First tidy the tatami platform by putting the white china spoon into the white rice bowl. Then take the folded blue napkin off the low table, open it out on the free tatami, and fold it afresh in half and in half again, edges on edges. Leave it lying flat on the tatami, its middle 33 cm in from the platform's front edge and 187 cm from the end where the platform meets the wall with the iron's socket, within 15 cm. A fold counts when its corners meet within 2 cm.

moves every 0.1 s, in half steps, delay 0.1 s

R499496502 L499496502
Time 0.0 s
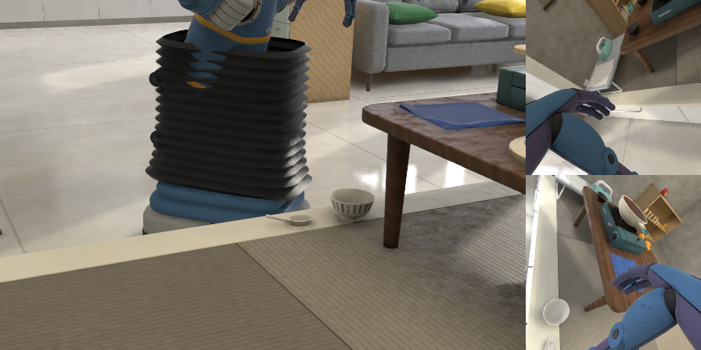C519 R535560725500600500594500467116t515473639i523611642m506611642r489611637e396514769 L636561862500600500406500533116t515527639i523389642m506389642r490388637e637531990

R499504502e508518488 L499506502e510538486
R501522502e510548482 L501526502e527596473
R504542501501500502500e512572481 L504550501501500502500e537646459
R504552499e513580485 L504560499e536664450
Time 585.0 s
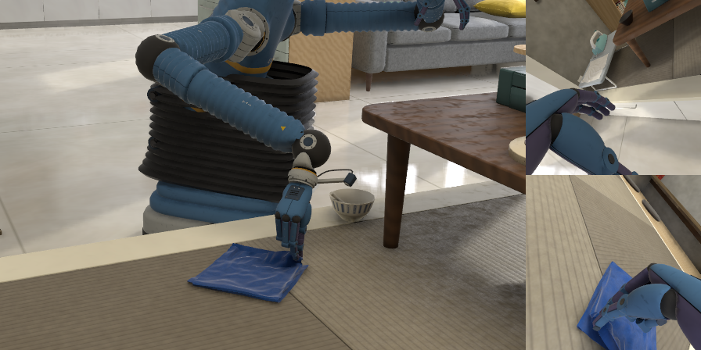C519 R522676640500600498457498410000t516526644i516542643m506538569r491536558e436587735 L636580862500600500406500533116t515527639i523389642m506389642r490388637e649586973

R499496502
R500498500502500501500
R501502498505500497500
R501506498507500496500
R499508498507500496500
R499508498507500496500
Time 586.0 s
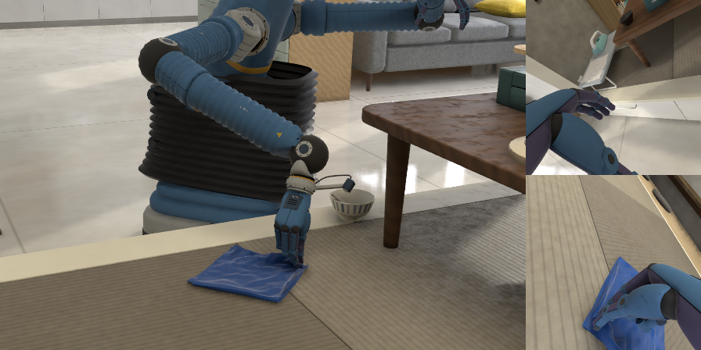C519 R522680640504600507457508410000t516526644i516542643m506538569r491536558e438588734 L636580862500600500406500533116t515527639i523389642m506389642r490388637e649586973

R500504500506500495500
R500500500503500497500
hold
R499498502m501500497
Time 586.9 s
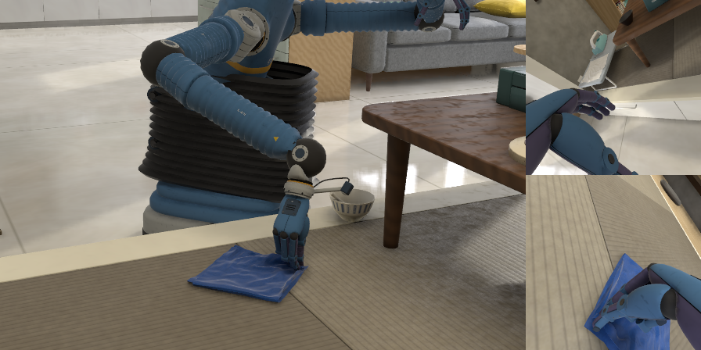C519 R522682639506599512458514410000t516523645i516540642m507537568r491536558e439589734 L636580862500600500406500533116t515527639i523389642m506389642r490388637e649586973

Rt497495500
Rt497495500
Rt497495499
Rt497494499
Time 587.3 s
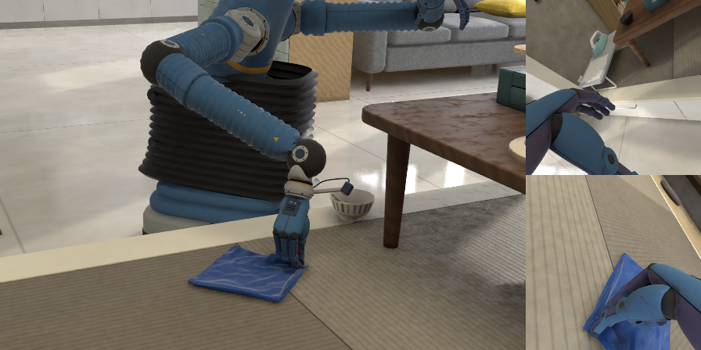C519 R522682639506599512458514410003t515517644i517535639m506536567r491536558e439589734 L636580862500600500406500533116t515527639i523389642m506389642r490388637e649586973

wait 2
Rt497495500
hold
Rt498495500
Rt498494499
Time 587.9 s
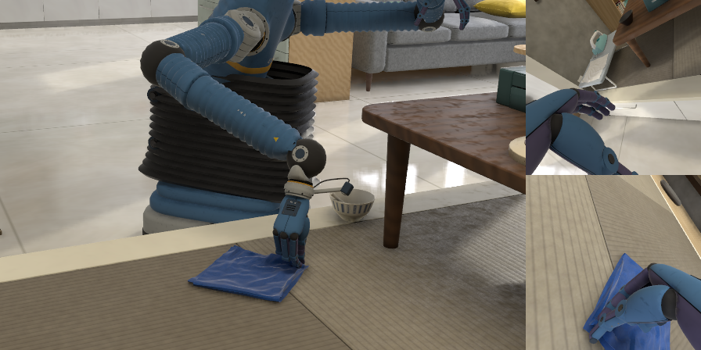C519 R522682639506599512458514410009t513511644i517534639m506536566r491536558e439589734 L636580862500600500406500533116t515527639i523389642m506389642r490388637e649586973

Rt498494499
R500492500t498495499
R500488500t498497499
R498482501
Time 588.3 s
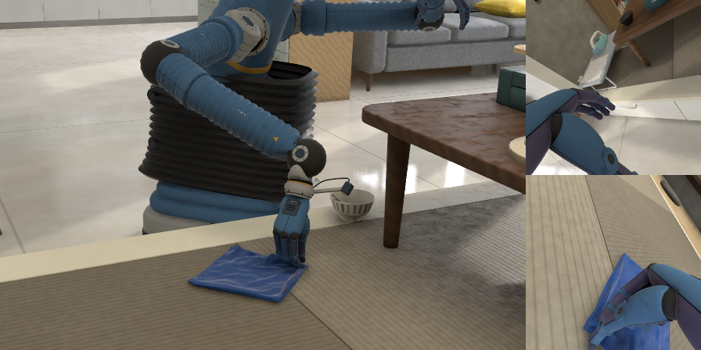C519 R522682639506599512458514410016t512504643i517534639m507537566r491536558e439589734 L636580862500600500406500533116t515527639i523389642m506389642r490388637e649586973

R496476501
R494470500
R491466502
R487462500
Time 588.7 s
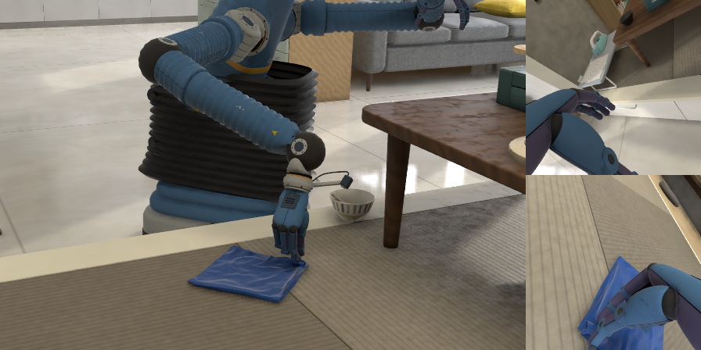C519 R521678639506599512458514410017t511504643i517534639m507537566r491536558e438588734 L636580862500600500406500533116t515527639i523389642m506389642r490388637e649586973

R487464500
R491472502
R495484503
R498492501
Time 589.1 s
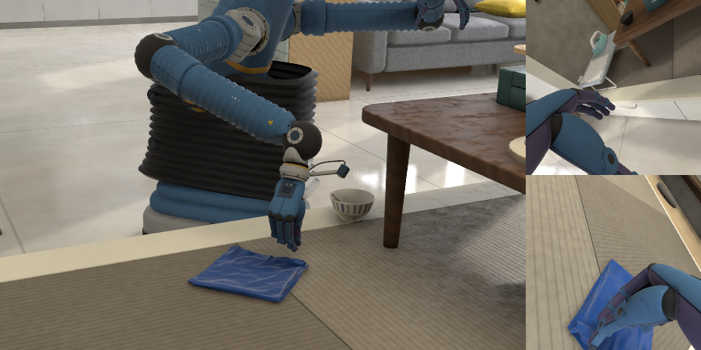C519 R519672639506599512458514410017t511504643i517534639m507537566r491536558e435586735 L636580862500600500406500533116t515527639i523389642m506389642r490388637e649586973

hold
hold
R493488504t503517501i498516503m500498511r500497509
R483484507t503514501i498528503
R460478515498494499500t502507501i498532503m500498508r500498507e469486512
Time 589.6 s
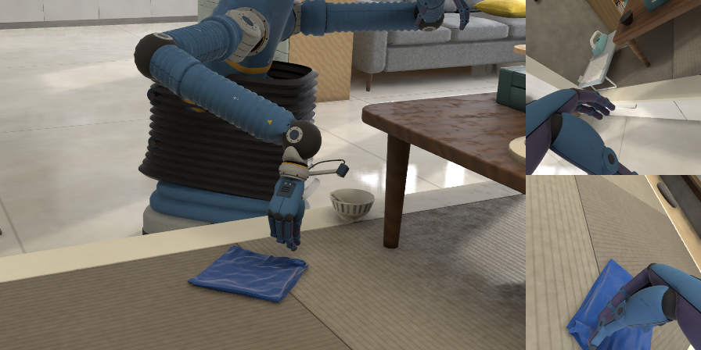C519 R519672639506599512458514410014t512507644i517537639m507536568r491535560e435585736 L636580862500600500406500533116t515527639i523389642m506389642r490388637e649586973

R437476523498486501500t500495500i500524501m500500505r500499505
R419482528496478501500t499493499i500514500m500500503r500499504
R411494532496472501500i500506500m500500503
R409498531494468500500m500500502
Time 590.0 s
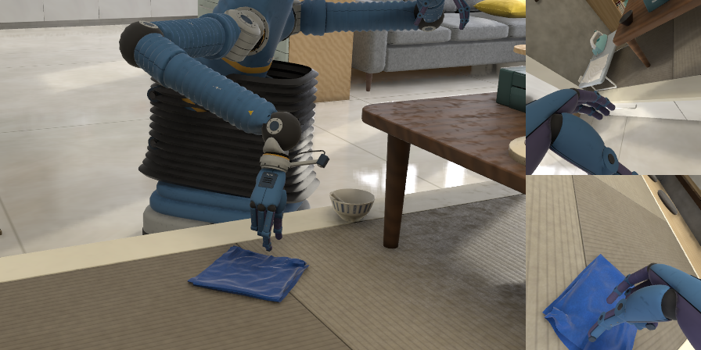C519 R507668643504599511466511407028t516511644i515572642m506536576r491532570e424577741 L636580862500600500406500533116t515527639i523389642m506389642r490388637e649586973

R409498531494468500500t499498500m500500502
R409498533494468498500m500500502e440456547
R409498533494468498500e442462547
R409498533494470500500m500499502e448464547
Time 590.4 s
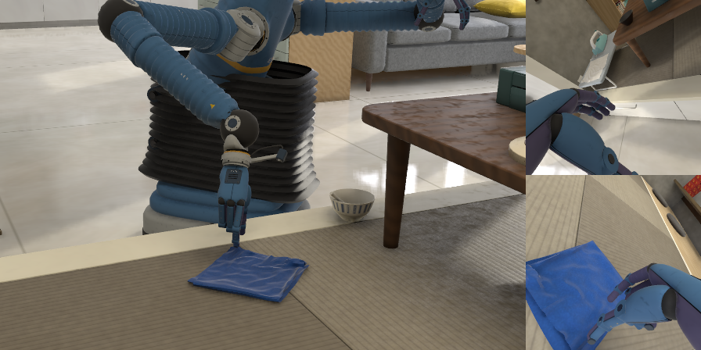C519 R488669649502600507489507401031t516509644i515574642m506536578r491532570e409565751 L636580862500600500406500533116t515527639i523389642m506389642r490388637e649586973

R409498531494470500500e453464546
R409500533494468500500e457470546
R414498530496470501500e459472544
R434498524496478499500
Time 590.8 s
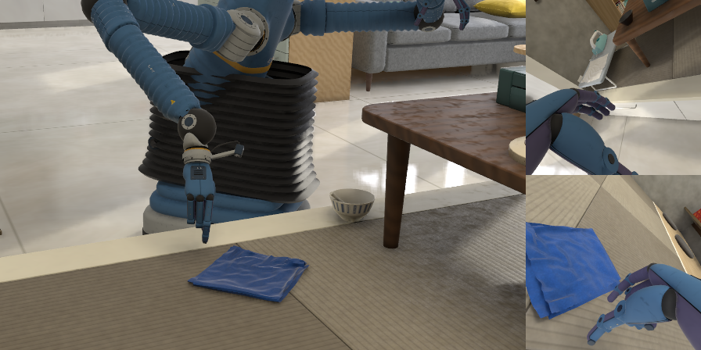C519 R469670655500600502512502401031t515508644i515574642m506535579r491532570e397556763 L636580862500600500406500533116t515527639i523389642m506389642r490388637e649586973

R458496514498486499500
R479498508
R493496502500498500500
hold
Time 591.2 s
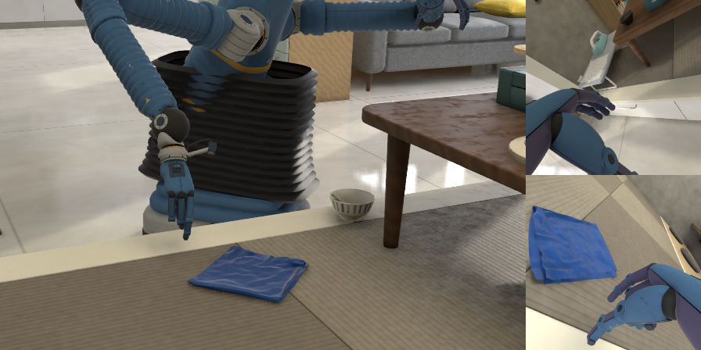C519 R459670659500600500523500403031t515508644i515574642m506535579r491532570e392552768 L636580862500600500406500533116t515527639i523389642m506389642r490388637e649586973

hold
R499494502
R501494502499498502500
R502494501497494503500
R507492498493488508500
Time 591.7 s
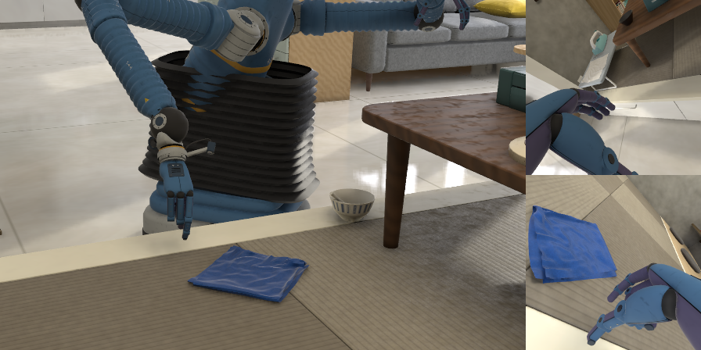C519 R459670659500600500524500403031t515508644i515574642m506535579r491532570e392552768 L636580862500600500406500533116t515527639i523389642m506389642r490388637e649586973

R511490497490480514500
R516488496488476519500
R516486496487474521500
R518486497486474519500
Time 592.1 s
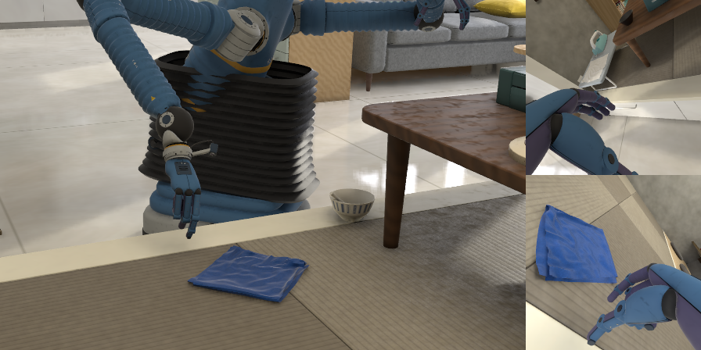C519 R460669657491599493536497407031t515508644i515574642m506535579r491532570e394551767 L636580862500600500406500533116t515527639i523389642m506389642r490388637e649586973

R516486496486474519500
R514488496486474519500
R514488496485474521500
R516488496487474521500e510510488
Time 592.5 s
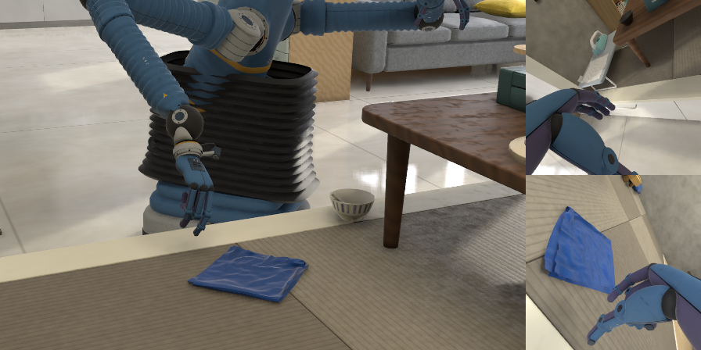C519 R463667656479596480554495416031t515508644i515574642m506535579r491532570e395550766 L636580862500600500406500533116t515527639i523389642m506389642r490388637e649586973

R516488496488474519500
R516488496486472519500
R514488496486472519500
R513492498484474518500
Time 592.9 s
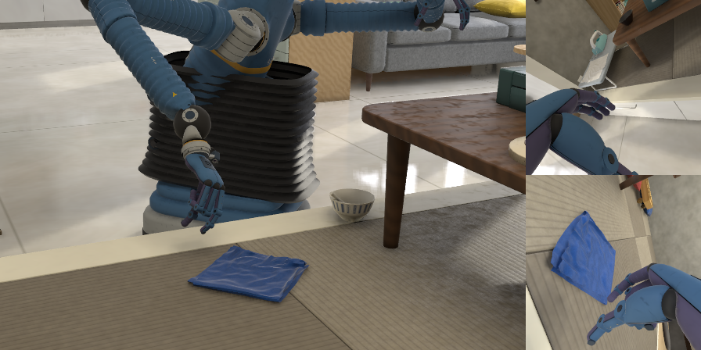C519 R466665654470589466570496429031t515508644i515574642m506535579r491532570e396551766 L637580862500600500406500533116t515527639i523389642m506389642r490388637e649586973

R513496498483474516500
R511502497481474513500
R509506497478474510500
R511510499477474508500
